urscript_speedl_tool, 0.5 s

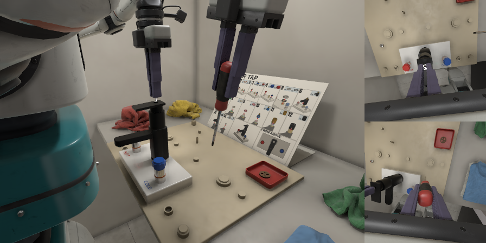R 85 80 389, -11 98 18, 52 21 -83, 29. L -78 120 535, 0 100 0, 52 0 -85, 8. Base. Camera 382, -1 36 93, 100 2 0

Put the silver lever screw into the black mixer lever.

speedl(in_tool([0.000, 0.000, 0.000, 0.00, 0.00, 0.00]), a=5) # right
rq_move(254) # right
speedl(in_tool([-0.001, 0.001, 0.011, 0.00, 0.00, 0.00]), a=5) # left
rq_move(241) # left
set_base([0.000, 0.000, 0.000])
